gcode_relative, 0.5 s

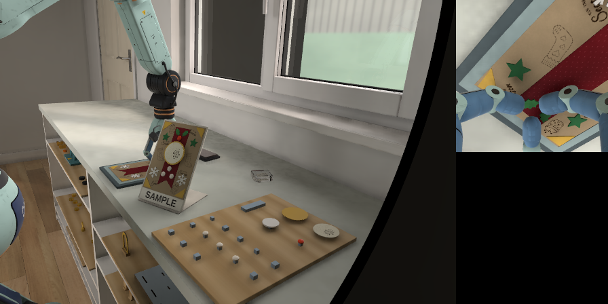R 448 145 17, 2 3 -100, -29 96 2, 17, tips 0 -17 132, 14 8 132, -14 8 132. Base. Camera 60 -740 373, 55 78 -31, 83 -56 4

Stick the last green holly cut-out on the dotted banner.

G91 G1 X0.0 Y0.0 Z0.0 A0.0 B0.0 C0.0 S5.1
M100 (thumb) 0.0 8.3 0.1
M100 (index) -6.7 -4.5 -0.1
M100 (middle) 6.6 -3.5 0.0
